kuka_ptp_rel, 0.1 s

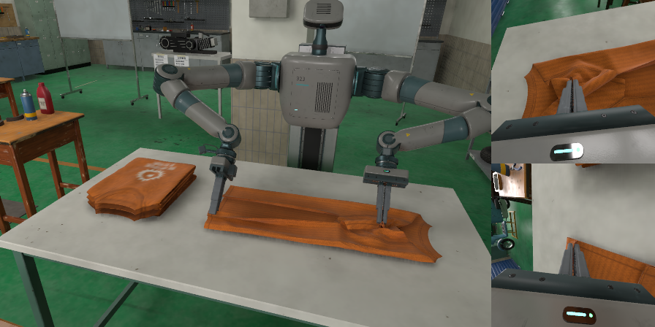R joints 96 44 -121 117 -144 61 6, 682 -235 38, 64 0 -77, -77 0 -64, 4. L joints 87 58 -115 135 22 -71 96, 586 280 46, 70 0 -72, -1 -100 0, 3. Torso joints 655. Base. Camera 1552 116 627, -88 -25 -41, -28 96 1

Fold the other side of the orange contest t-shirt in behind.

R: GRIP(1.1)
L: GRIP(1.2)
